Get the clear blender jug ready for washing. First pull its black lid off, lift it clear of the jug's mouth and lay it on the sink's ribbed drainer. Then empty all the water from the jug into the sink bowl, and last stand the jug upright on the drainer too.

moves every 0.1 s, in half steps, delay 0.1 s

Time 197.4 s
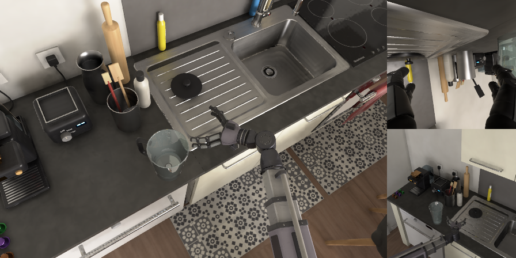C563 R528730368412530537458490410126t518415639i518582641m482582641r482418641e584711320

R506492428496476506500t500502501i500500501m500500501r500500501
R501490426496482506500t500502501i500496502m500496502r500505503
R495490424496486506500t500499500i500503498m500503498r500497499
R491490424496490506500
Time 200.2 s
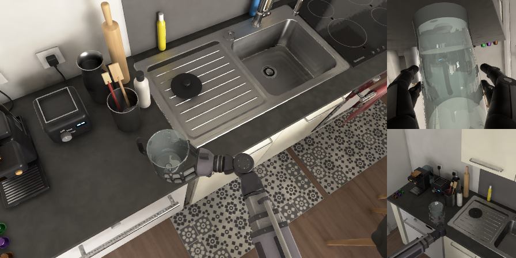C563 R499724332403521513484487402117t518430646i518563647m482567647r482435646e566711300

Rt500505500i500495500
Rt500499500i500495500
Rt500501501i500498500m500499500r500503501
Rt500515503i500481502m500481504r500521503
Rt500528503i500464499m500462503r500539502
Rt500536501i500452494m500451499r500551497
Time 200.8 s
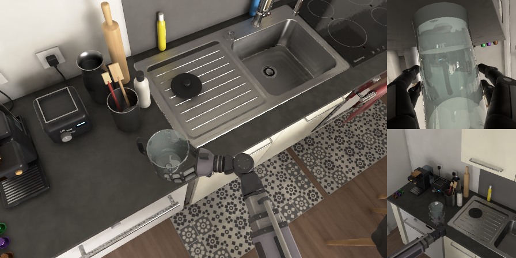C563 R499724332403521513484487402107t518434647i518557647m482566647r482436647e566711300

hold
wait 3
R498496498
R498482498e500484500
R500464500e500466500
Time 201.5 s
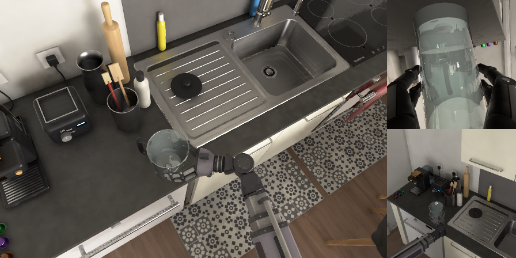C563 R499724332403521513484488402104t518435647i518556647m482564648r482437647e566711300

R502446500e502456502
R502440500e502456500
R500438500e502456500
R502448500500500500500e502456500
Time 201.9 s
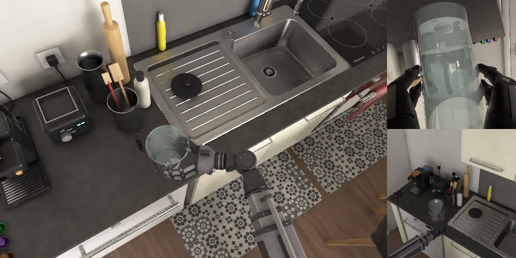C563 R499714332403520513484487402104t519436647i518556647m482564648r482437647e566700300

R502462500e500462500
hold
hold
hold
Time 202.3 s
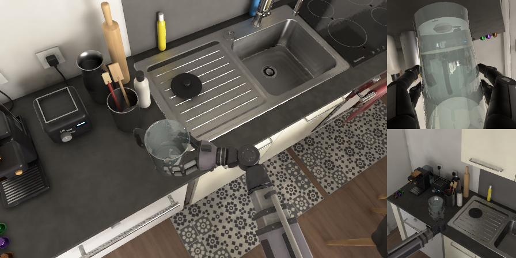C563 R499708332403521513484487402104t519436647i518556647m482564648r482437647e566694300

hold
R502496500
R511496509500502502500
R521496523500504502500
